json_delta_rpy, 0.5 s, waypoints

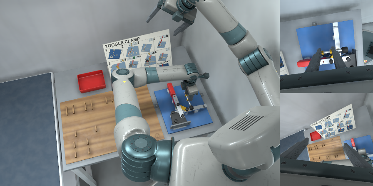R 683 221 557, 23 43 -87, -2 -89 -45, 128. L 596 29 121, 5 -14 -99, -93 -38 0, 37. Camera -100 211 1292, 50 8 -86, 13 -99 -1

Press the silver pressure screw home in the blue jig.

{"right": {"position": {"x": 0.0, "y": -1.0, "z": 0.2}}, "left": {"position": {"x": -12.6, "y": -106.0, "z": -25.4}, "rotation": {"roll": 0.0, "pitch": -0.3, "yaw": 0.0}, "grip": 0.00}}
